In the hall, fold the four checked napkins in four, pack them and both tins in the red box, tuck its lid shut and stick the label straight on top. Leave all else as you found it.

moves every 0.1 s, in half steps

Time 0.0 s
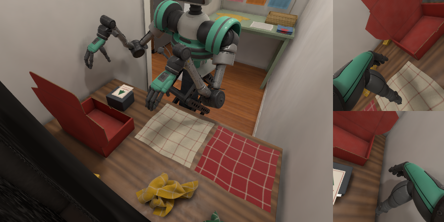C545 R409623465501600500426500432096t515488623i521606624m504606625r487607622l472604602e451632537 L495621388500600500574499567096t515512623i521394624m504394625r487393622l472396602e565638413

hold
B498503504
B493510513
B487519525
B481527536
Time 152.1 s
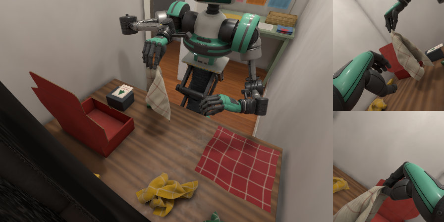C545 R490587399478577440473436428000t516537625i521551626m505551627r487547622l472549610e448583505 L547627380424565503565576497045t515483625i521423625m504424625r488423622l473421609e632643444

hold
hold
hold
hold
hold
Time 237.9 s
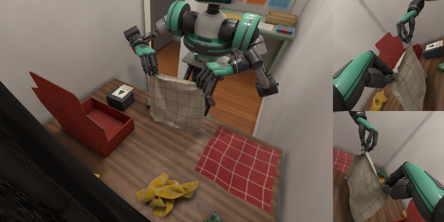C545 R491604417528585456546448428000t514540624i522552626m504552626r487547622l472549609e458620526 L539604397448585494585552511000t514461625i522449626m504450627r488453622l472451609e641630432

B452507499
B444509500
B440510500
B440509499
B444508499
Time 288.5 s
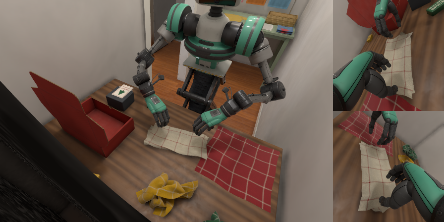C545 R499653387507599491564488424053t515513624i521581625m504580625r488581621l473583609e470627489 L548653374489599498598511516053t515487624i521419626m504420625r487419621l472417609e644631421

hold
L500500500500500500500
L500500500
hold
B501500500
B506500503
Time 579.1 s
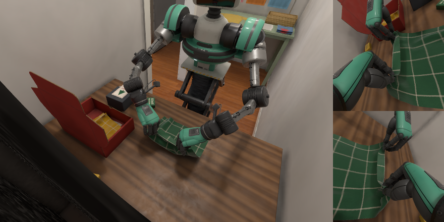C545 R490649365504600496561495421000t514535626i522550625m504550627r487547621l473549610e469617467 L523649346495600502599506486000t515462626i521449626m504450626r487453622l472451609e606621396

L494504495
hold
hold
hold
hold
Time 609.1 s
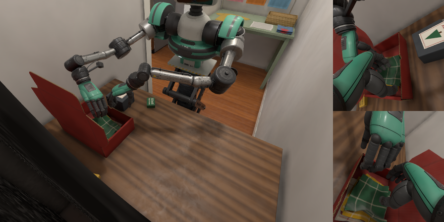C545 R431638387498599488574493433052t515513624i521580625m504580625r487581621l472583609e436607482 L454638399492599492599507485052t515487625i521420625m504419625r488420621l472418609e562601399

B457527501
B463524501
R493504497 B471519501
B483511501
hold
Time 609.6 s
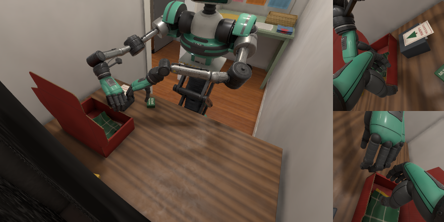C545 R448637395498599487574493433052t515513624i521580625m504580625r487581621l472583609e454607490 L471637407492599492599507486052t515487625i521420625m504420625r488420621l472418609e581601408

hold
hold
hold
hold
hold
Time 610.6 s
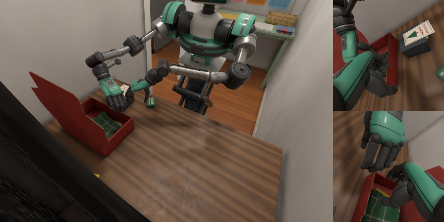C545 R447638394498599488574493433052t515513624i521580625m504580625r487581621l472583609e455607490 L470638407492599492599507486052t515487625i521420625m504419625r488420621l472418609e581601408

Le495526511
Le490552524
Le484564533
Le479562541
Le476560546
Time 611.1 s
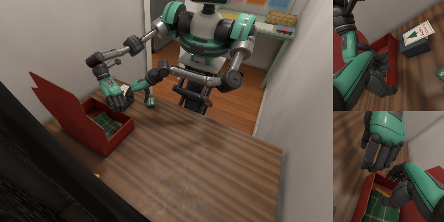C545 R447638394498599488574493433052t515513624i521580625m504580625r487581621l472583609e455607490 L470638407492599493599507485052t515487625i521420625m504419625r488420621l472418609e578613414

L502500499e472554551
Le469550553
Le466544557
Le461538560
L501500502e461530563
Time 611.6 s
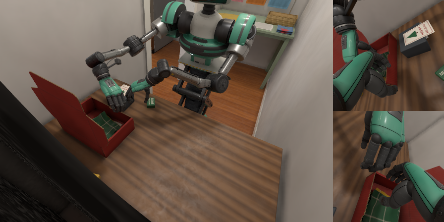C545 R447638394498599488574493433052t515513624i521580625m504580625r487581621l472583609e455607490 L470638406492599493599507485052t515487625i521420625m504419625r488420621l472418609e569625429

Le471518546
hold
hold
hold
Re505506497 L500500500
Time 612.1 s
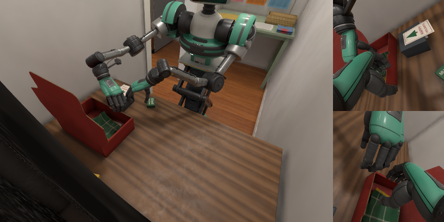C545 R447638394498599488574493433052t515513624i521580625m504580625r487581621l472583609e455607490 L470638407492599492599507485052t515487625i521420625m504419625r488420621l472418609e566628434

Re515516490
Re523522484
Re526522482
Re528520481
Re530518480
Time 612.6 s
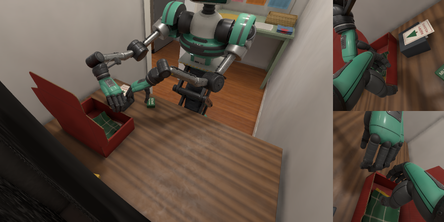C545 R447638394499599487574493433052t515513624i521580625m504580625r487581621l472583609e460612487 L470638407492599492599507485052t515487625i521420625m504419625r488420621l472418609e566628434

Re526514482
hold
hold
hold
R512498514501508502500t500497500i500504500m500504500r500504500l500503500 L536496490502492499500t500504500i500496500m500496500r500496500l500496500e536510478
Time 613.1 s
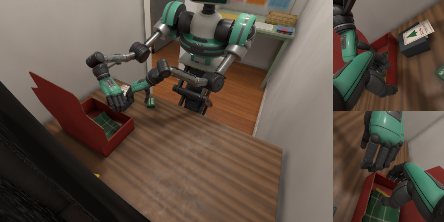C545 R447638394498599488574493433052t515513624i521580625m504580625r487581621l472583609e464614484 L470638407492599492599507486053t515487625i521420625m504419626r488419621l472417609e566628434

R526500528499516503500t500491500i500509500m500509500r500509500l500509499 L573492479503484501500t500510500i500490500m500491500r500490500l501493500e574518456
R534500535499518503500t500486500i500514500m500514500r500513500l500512497 L592492475504482499500t500514500i500486500m500486500r500485500l501490498e598514445
R534498535499518503500t500483500i500516500m500516500r501515500l500513495 L593492477504482499500t500517500i500484500m500484500r500484500l500489496e602502444
R531498535499518503500t500485499i500514500m500515500r501515500l500511495 L592492475504482499500t500514499m500485500r500486500l499487494e604494450
R531502535501518502500r500510500l500506497 L591494477506482501500r500492500l500493496e595498469
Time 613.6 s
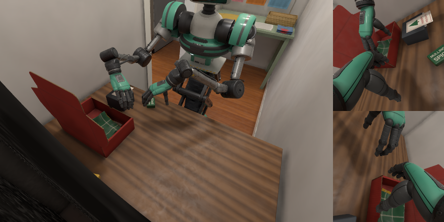C545 R455638403493599488562494421096t515491624i521602625m504602626r488603622l472602604e465626495 L494636400493600494600507503095t515508624i521399625m503398626r488397622l473401605e590630422

R533500533501518502500i500503499l500503498 L591494477507482500500i500496499r500496500l499494497
R533500533501520502500i500501500 L592494475506482498500
R531498535499520503500l500501500e517530532 L592492475504482499500
R531500535501518504500e518528529 L592492475504482499500
R533500533502518503500 L592492475504482499500
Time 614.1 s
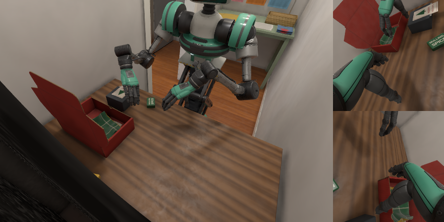C545 R463638412488599489547496412096t515490624i521604625m504604626r487605621l472603603e469635505 L518634394493600497598508519096t515510624i521396624m503395626r488395622l472397603e610632422

R531502532501518502500 L592494475504482499500
R529508531501516502500 L596496478503480498500
R526516531501514502500 L598498481502478496500
R524518532501512502500 L601498484501478497500
R523520530499512503500 L602500483502478499500e578496539
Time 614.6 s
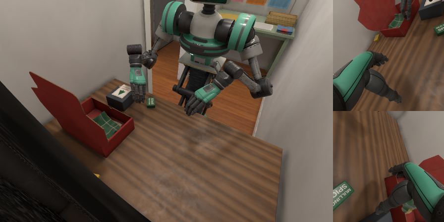C545 R470641421485599491534497406096t515490624i521604625m504604626r487605621l472603603e473641513 L543634389494600497593507537096t515510624i521396624m503395626r488395622l472397603e631631427

R523520530499512503500 L602500483502478499500e572496545
R526520531501512502500 L602500483501478497500e569494547
R526520531501512502500 L602498483501478497500e561494550
R523520530501514502500 L602500483501478497500
R523520530501514502500 L602500483501478497500
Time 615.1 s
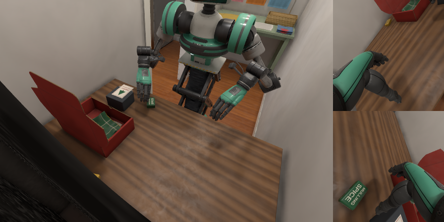C545 R476646429483598493522498403096t515490624i521604625m504604626r487605621l472603603e478645523 L570634384495600497583506555096t515510624i521396624m503395626r488395622l472397603e648631441

R525520529502512503500 L602500483501478497500
R525520529501512504500 L601498484501476497500
R523520530499512503500 L602500483501476497500
R524520532501512502500 L602500483501476497500
R522518529501512502500 L596500485501478497500
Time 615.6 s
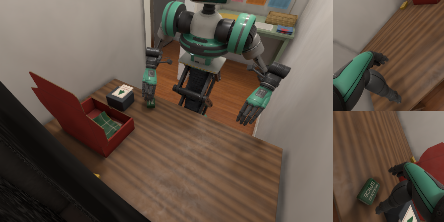C545 R482652437480598496511498401096t515490624i521604625m504604626r487605621l472603603e483648533 L596633380496600496570506571096t515510624i521396624m503395626r488395622l472397603e653633455

R514512517 L563500489
R505504507500504500500 L524500496502496499500
L503500498
hold
hold
hold
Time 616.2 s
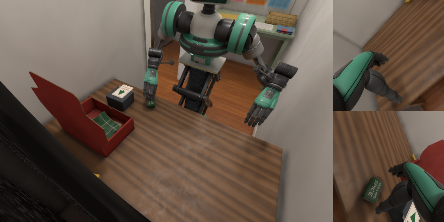C545 R483653439479598497508498400096t515490624i521604625m504604626r487605621l472603603e485648536 L602634379497600496568505574096t515510624i521396624m503395626r488395622l472397603e654633458

hold
hold
hold
R500524500 L501500502
R500548500
R500560500
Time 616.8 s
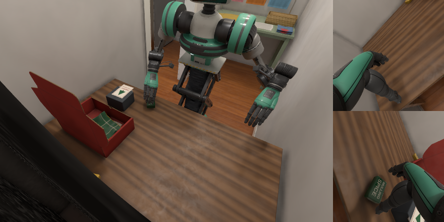C545 R483659438479598497508498400096t515490624i521604625m504604626r487605621l472603603e486648538 L602634379497600496568505574096t515510624i521396624m503395626r488395622l472397603e654633458

R500556500
R500544500e514502520
R500530500e512502514
R500522500e508502509 L500498500
R499520503
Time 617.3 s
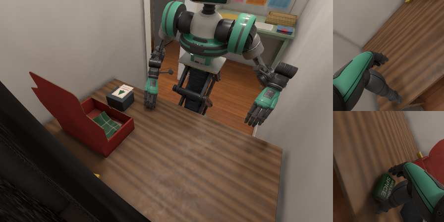C545 R483669438480598497508498400096t515490624i521604625m504604626r487605621l472603603e488649543 L602634379497600496568505574096t515510624i521396624m503395626r488395622l472397603e654633458

R499514503
R500504500
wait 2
Rt500505501i500497501m500498500r500497500
Rt500507501i500495501m500496500r500495500l500498501
Rm500496500r500495500
Rt500504500i500496500m500496500r500495500
Rt500503500i500497500m500496500r500495500
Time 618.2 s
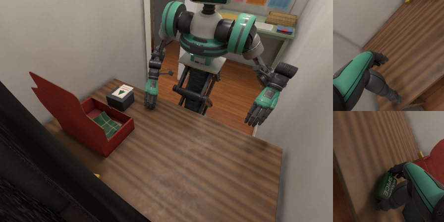C545 R483670438479598497508498400087t515497625i521598626m504600626r487599621l472601604e489649544 L602633379497600496568505574096t515510624i521396624m503395626r488395622l472397603e654633458

Rt500503500i500497500m500495500r500495500
Rt500503500i500497500m500495500r500495500l500503498
Rt500503500m500495500r500495500
Rt500503500i500497500m500495500r500495500
Rt500503500m500495500r500495500
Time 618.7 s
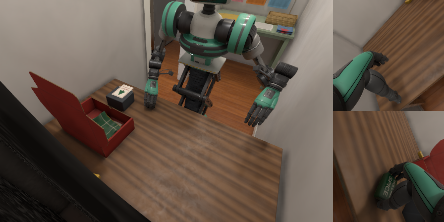C545 R483670438479598497508498400076t515502625i521593626m504592625r487591621l472604602e489649544 L602634379497600496568505574096t515510624i521396624m503395626r488395622l472397603e654633458

Rt500503500i500497500m500495500r500495500
Rt500498500m500495500r500501500
Ri500497500m500501500r500501500
hold
Ri500498500
Rt500499500i500497500
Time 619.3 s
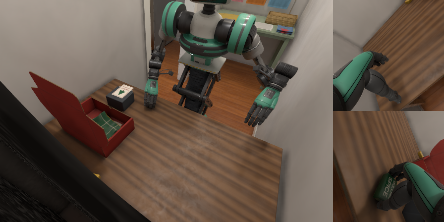C545 R483670438479598497508498400075t515500625i521589626m504590626r487590621l472604602e489649544 L602634379497600496568505574096t515510624i521396624m503395626r488395622l472397603e654633458

hold
Rt500503501i500501500m500499500r500499500
Rt500513501i500497500m500497500r500498500
Rt501521500i500492500m500494499r500497500l500500501
Rt501521499i500489500m500494499r500496500
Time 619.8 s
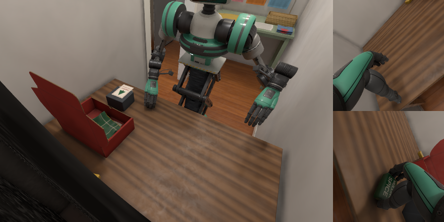C545 R483670439479598497508498400071t515503625i521589626m504589625r487589621l472604602e489649544 L602633379497600496568505574096t515510624i521396624m503395626r488395622l472397603e654633458

R500498500i500488500
R500490500t500520499m500493499
R500484500
R499480498
R499480498
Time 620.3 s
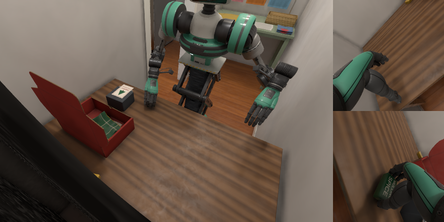C545 R483667438479598496508498400070t516504625i521588626m504588625r487588621l472604603e488649543 L602633379497600496568505574096t515510624i521396624m503395626r488395622l472397603e654633458

R500480500
R499478498
R495468493
R492458488
R489452488
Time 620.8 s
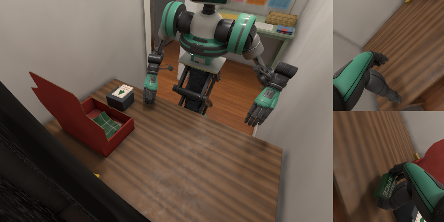C545 R482660437479598496509498400070t516504625i521588626m504588625r487588621l472604603e486649538 L602633379497600496568505574096t515510624i521396624m503395626r488395622l472397603e654633458

R488452486
R488452486
R489454488t498520500m501494500r501496500
R494470492
hold
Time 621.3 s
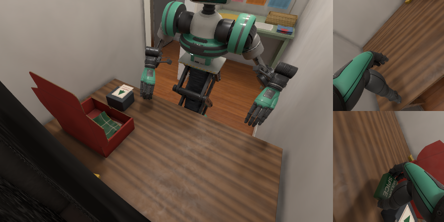C545 R480649434479598497509498400070t515503625i521588626m504588625r488588621l472604603e482648529 L602634379497600496568505574096t515510624i521396624m503395626r488395622l472397603e654633458

hold
hold
R470486489500506500500t500521499
R440470476500514500500
R425462469500516500500
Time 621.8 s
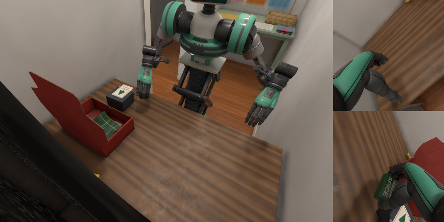C545 R474646431479598498504498400070t515503625i521588626m504588625r488588621l472604603e480647525 L602633379497600496568505574096t515510624i521396624m503395626r488395622l472397603e654633458

R425462469500516500500
R428462469500518500500
R428466469498518501500
R422478468498518501500t501521499r500496500
R416490466498518501500
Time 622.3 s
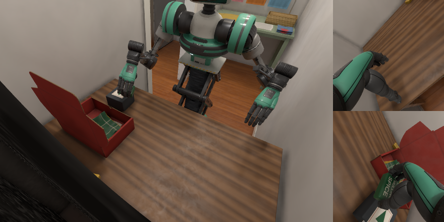C545 R454638423480598501488499401070t515503625i521588626m504588625r488588621l472604603e473641513 L602633379497600496568505574096t515510624i521396624m503395626r488395622l472397603e654633458

R413498465499518503500
R412498463499520503500
R413498465498520501500
R413498465498518501500
R412500463498518501500
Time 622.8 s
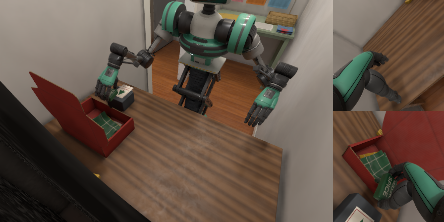C545 R431638414480598505471499404070t515503625i521588626m504588625r488588621l472604603e467633503 L602634379497600496568505574096t515510624i521396624m503395626r488395622l472397603e654633458

R412500463498520501500
R413498465499520503500
R417502464499518503500
R432518464498516501500
R447536466498514501500
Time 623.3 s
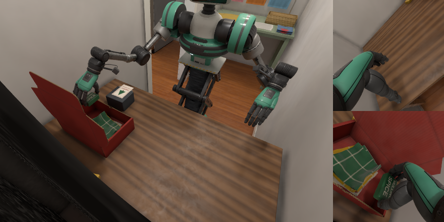C545 R409639404482598509455499410070t515503625i521588626m504588625r488588621l472604603e463622492 L602633379497600496568505574096t515510624i521396624m503395626r488395622l472397603e654633458

R456546467499512503500
R461544471498510504500
R476528483
R491510494
hold
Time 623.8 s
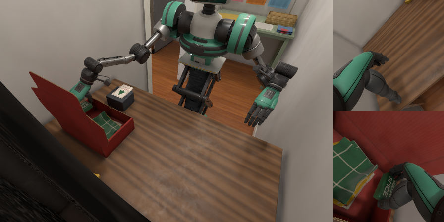C545 R401647398481598509449498414070t515503625i521588626m504588625r488588621l472604603e463616487 L602634379497600496568505574096t515510624i521396624m503395626r488395622l472397603e654633458

hold
R501516504
R501534509
R501542512
R501540512
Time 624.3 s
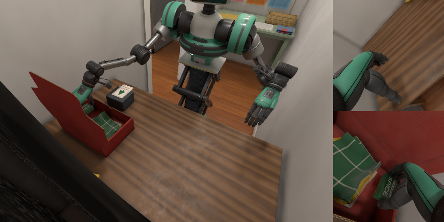C545 R401653400481598509449498414070t515503625i521588626m504588625r488588621l472604603e464619489 L602634379497600496568505574096t515510624i521396624m503395626r488395622l472397603e654633458

R501534509
R501530504
R498528501
R500530500t501521499m499494499
R501530502
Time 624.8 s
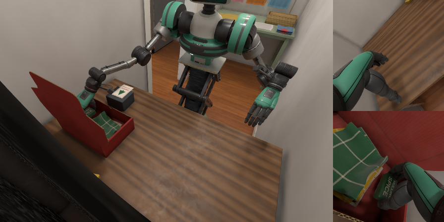C545 R401662401481598509449498414070t516503625i521588626m504588625r488588621l472604603e465622490 L602634379497600496568505574096t515510624i521396624m503395626r488395622l472397603e654633458

R499528503
R499524503
R500516500
R500514500
R500514500
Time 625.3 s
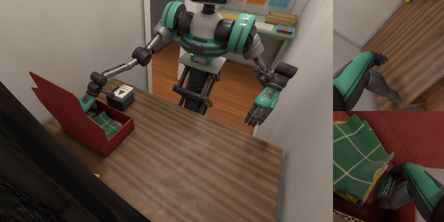C545 R401668401481598509449498414070t516503625i521588626m504588625r488588621l472604603e466623490 L602634379497600496568505574096t515510624i521396624m503395626r488395622l472397603e654633458

hold
hold
hold
Rt500510500i500494500m500497500r500498500
R500500500t500499500i500499500m500499500r500499500
Ri500501500m500501500r500501500
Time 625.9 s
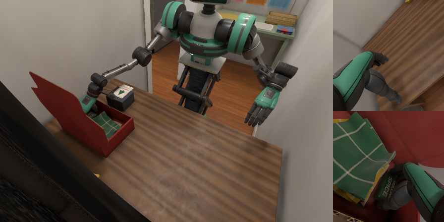C545 R401669401481598509449498414073t516501625i521588626m504588625r488588621l472604603e466623490 L602634379497600496568505574096t515510624i521396624m503395626r488395622l472397603e654633458

Rt500499500i500502500m500502500r500502500
Rt500499500i500503500m500503500r500503500
Rt500498500i500503500m500503500r500504500
Rt499493500i500508500m500509500r500510500
Rt499495500l500501500
Ri500505500
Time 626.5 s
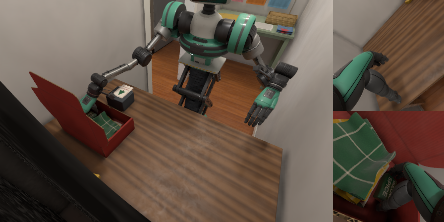C545 R401669401481598509449498414088t515494625i521598626m503597625r487598622l472604602e466623490 L602634379497600496568505574096t515510624i521396624m503395626r488395622l472397603e654633458

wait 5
Rl499500500
Rl500499501
Rl500498501
Rl500498501
hold
R500494500
R501484502
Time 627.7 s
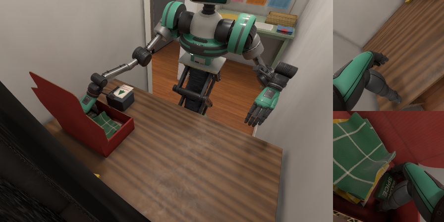C545 R401669401481598509449498414090t515495625i521599626m503599625r487599621l472600605e466623490 L602634379497600496568505574096t515510624i521396624m503395626r488395622l472397603e654633458

R501476502
R502474499
R502474499
R502472499
R502466499
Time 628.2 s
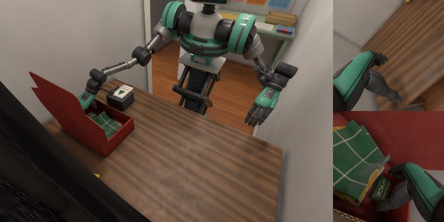C545 R401663401481598509449498414090t515495625i521599626m503599625r487599621l472600605e465622490 L602634379497600496568505574096t515510624i521396624m503395626r488395622l472397603e654633458

R503454498
R503444498
R502440499
R502440499
R504440499
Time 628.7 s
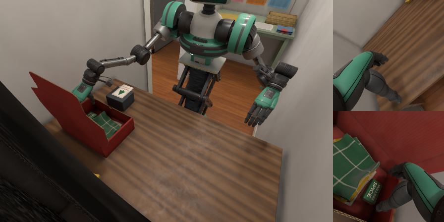C545 R402648400481598509449498414090t515494625i521599626m503599625r487599621l472600605e464619489 L602634379497600496568505574096t515510624i521396624m503395626r488395622l472397603e654633458

R519446504501500497500
R545454513499498496500
R568464521498496494500
R575464524497496495500
R574464522498496494500
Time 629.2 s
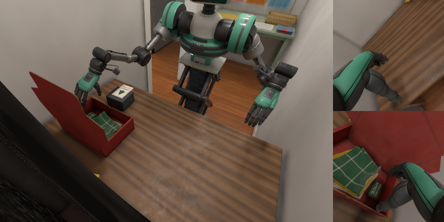C545 R415637404483598506451497413090t515494625i521599626m503599625r487600621l472600605e465624492 L602634379497600496568505574096t515510624i521396624m503395626r488395622l472397603e654633458

R575466521498496494500
R580474521498494494500
R588486522495494493500
R595494522494496495500
R598498523495496496500
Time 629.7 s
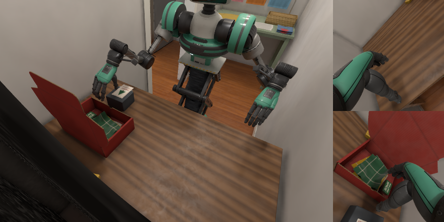C545 R436631410487599502455495411090t515494625i521599626m503599625r487600621l472600605e471632497 L602634379497600496568505574096t515510624i521396624m503395626r488395622l472397603e654633458

R598498523495496496500
R595498522495496496500
R595498522495496496500e516522523
R595498522494496495500e511518524
R596498524494496495500
